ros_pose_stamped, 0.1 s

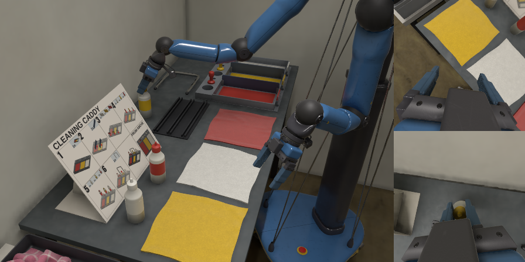R 741 -306 959, 49 -9 -87, -19 -98 -1, 29. L 417 360 979, 50 7 -86, 14 -99 0, 94. Base. Camera 789 1153 1708, -16 -81 -56, -98 20 0
right_pose: {position: {x: 0.7413, y: -0.3058, z: 0.9586}, orientation: {x: 0.962, y: -0.092, z: 0.257, w: 0.021}}
right_gripper: {position: 0.0290}
left_pose: {position: {x: 0.4168, y: 0.3599, z: 0.9786}, orientation: {x: -0.963, y: -0.070, z: -0.260, w: 0.019}}
left_gripper: {position: 0.0940}
base: {forward: 0.0000, left: 0.0000, turn_left: 0.000}

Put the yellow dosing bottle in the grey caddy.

right_pose: {position: {x: 0.7409, y: -0.3056, z: 0.9624}, orientation: {x: 0.962, y: -0.092, z: 0.257, w: 0.021}}
right_gripper: {position: 0.0002}
left_pose: {position: {x: 0.4167, y: 0.3599, z: 0.9786}, orientation: {x: -0.963, y: -0.070, z: -0.260, w: 0.019}}
